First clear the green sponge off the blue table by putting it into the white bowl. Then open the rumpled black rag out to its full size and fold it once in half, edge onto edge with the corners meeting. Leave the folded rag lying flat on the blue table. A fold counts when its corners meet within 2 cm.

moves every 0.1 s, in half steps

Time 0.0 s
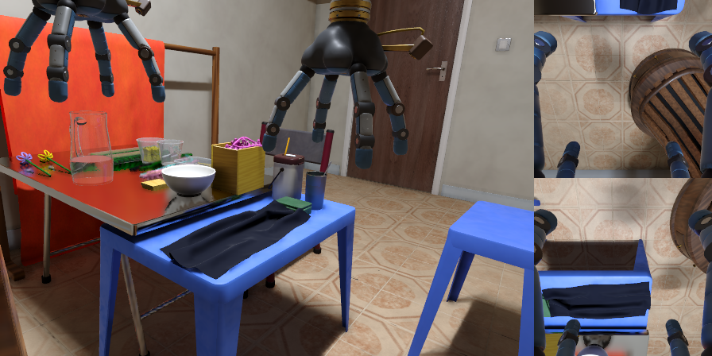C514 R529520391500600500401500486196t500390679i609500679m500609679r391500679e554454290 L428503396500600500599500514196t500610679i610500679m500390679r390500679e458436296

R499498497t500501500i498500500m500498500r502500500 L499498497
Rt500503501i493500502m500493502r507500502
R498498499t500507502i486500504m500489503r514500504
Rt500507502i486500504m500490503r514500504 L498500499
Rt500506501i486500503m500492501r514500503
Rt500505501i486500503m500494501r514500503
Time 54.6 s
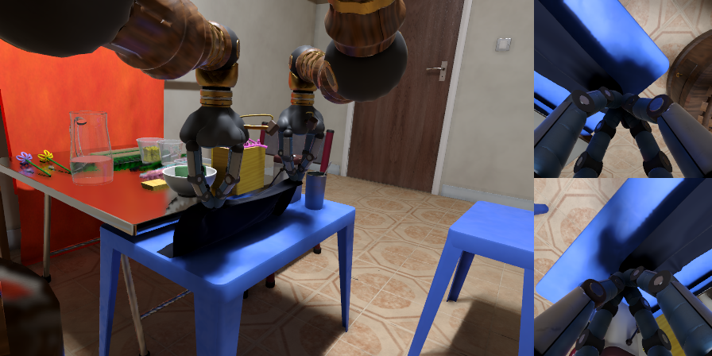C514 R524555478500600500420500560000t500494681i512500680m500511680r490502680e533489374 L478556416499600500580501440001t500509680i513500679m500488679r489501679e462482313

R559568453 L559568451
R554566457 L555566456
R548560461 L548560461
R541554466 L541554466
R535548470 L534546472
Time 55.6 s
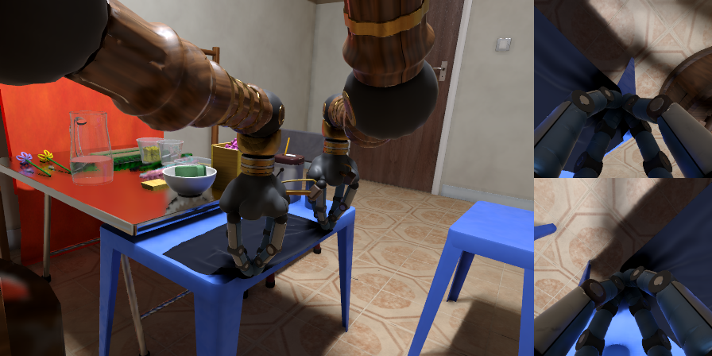C514 R544581464500600500420500560000t500494681i512500680m500511680r490502680e537499360 L497580402499600500580500440001t500509680i513500679m500488679r489501679e460487307

hold
hold
hold
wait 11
R501474498 L499476497
R502448496 L502450496e516484490
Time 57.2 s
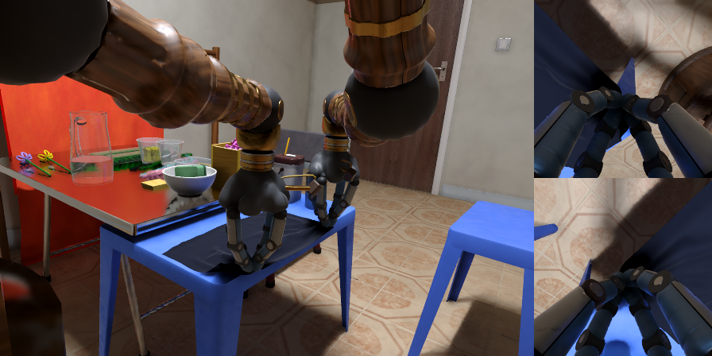C514 R544577464500600500420500560000t500494681i512500680m500511680r490502680e537499360 L497577402500600500580500440001t500509680i513500679m500488679r489501679e461487306

R504426497 L505426494e522478486
R504414495 L505414494e524476487
R504404495 L504408495e525474490
R505402494 L505404494e526472493
R511402492498502499500 L509402491e525468494
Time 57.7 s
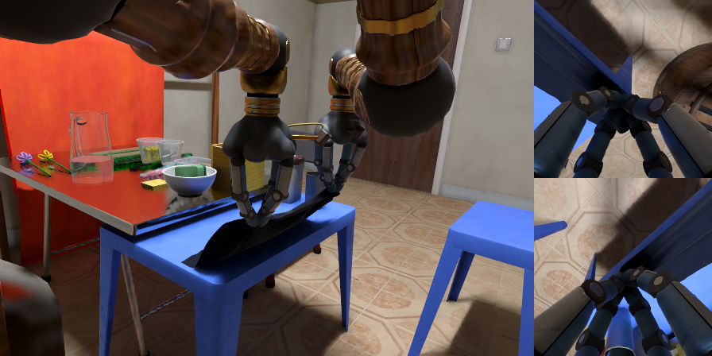C514 R545553462500600501420500560000t500494681i512500680m500511680r490502680e541498359 L499552400500600501580500440001t500509680i513500679m500488679r489501679e467481300

R514402489 L515404487e525466494
R518410486 L516414486e525466494
R519420485 L519422483
R518430486e525480508 L519432485
R515440487e525480508 L515442487
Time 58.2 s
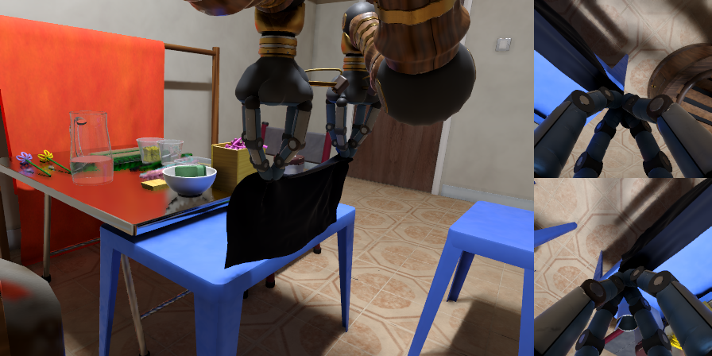C514 R551531459501600501420500560000t500494681i512500680m500511680r490502680e547494360 L504531397500600500580500440001t500509680i513500679m500488679r489501679e473473297

R512452490e533476505 L510454489
R508462493e541472502 L506464492
R505478494499500502500e529480501 L504480495
R502496496e511492501 L501496498
R496524500 L496522500
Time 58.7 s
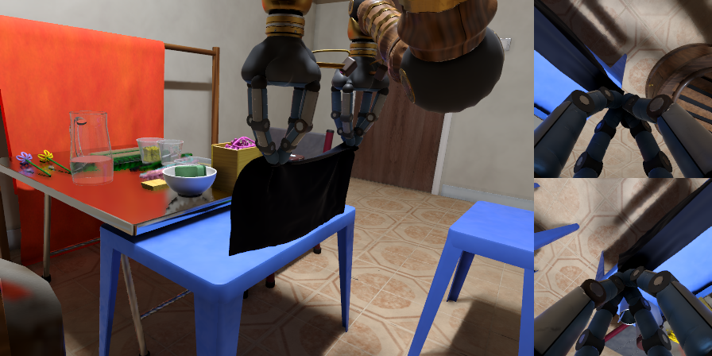C514 R552526458500600500420500560000t500494681i512500680m500511680r490502680e554490360 L506526396500600500580500440001t500509680i513500679m500488679r489501679e475470297

R492548503 L493548501
R488570505 L488572505
R480578513 L478582514
R456560530 L456562532
R432534549 L433534547
